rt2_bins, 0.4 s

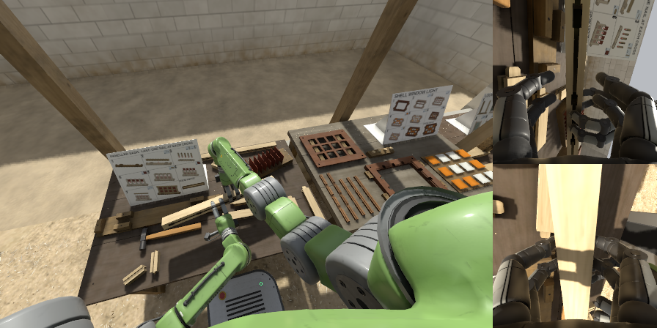R 492 -47 874, -40 -7 -91, -90 -16 41, 40, tips 19 -28 146, 18 28 146, -18 28 146, -18 -28 146. L 439 24 886, 90 16 -41, 40 8 91, 56, tips 18 36 147, 18 -36 147, -18 -36 147, -18 36 147. Base. Head -14 53. Camera 106 -18 1625, 59 -15 -80, -24 -97 0

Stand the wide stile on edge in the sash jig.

0 128 128 128 128 128 128 203 128 128 128 128 128 128 128 128 128 128 128 128 148 131 119 128 127 128 141 128 128 128 128 128 128 128 128 128 128 128 128 128 128 128 128 128
